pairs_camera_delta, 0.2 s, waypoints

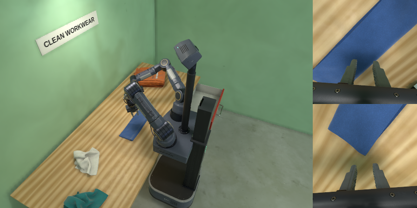R -157 -58 1970, 20 71 68, -94 34 -8, 32. L -183 92 1764, 15 69 71, 95 -31 10, 33. Base. Camera 2184, -1 -73 -68

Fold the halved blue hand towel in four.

R: position x=+5 y=+1 z=-1 rotation rx=-1.2 ry=-6.7 rz=-2.3 grip=+3 | L: position x=+25 y=-15 z=+15 rotation rx=-0.3 ry=-7.5 rz=-2.2 grip=+5 | base forward=+0 left=+0 turn_left=+0.0
